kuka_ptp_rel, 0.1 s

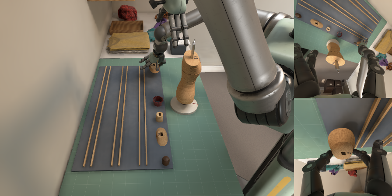R joints 97 14 -121 71 -70 -17 107, 706 -209 877, 40 -36 -84, 73 69 5, 50, tips 0 -35 145, 23 85 143, 0 32 146, -23 85 142. L joints 153 21 -111 106 -70 44 -32, 469 56 1259, 23 -8 -97, 85 -47 24, 126, tips 0 76 145, 23 -102 130, 0 -74 147, -23 -102 129. Torso joints 721. Base. Camera 85 694 1575, 45 -59 -67, -80 -60 0

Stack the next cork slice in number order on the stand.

R: PTP_REL {A1 0.15, A2 0.02, A3 0.09, A4 0.06, A5 -0.15, A6 0.07, A7 -0.01}
R: GRIP(35.0)
